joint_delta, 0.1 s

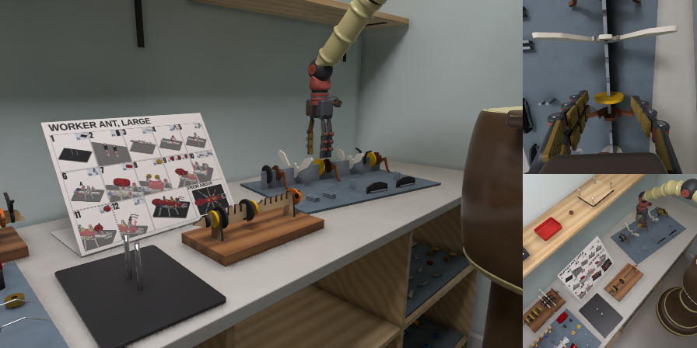R joints -14 44 32 59 0 45 -86, 724 171 117, 0 0 -100, 99 17 0, 69. Torso joints 352. Base. Camera -431 849 338, 90 -36 -23, -37 -93 0

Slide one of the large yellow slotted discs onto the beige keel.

R501503501499500497500500 B500500500
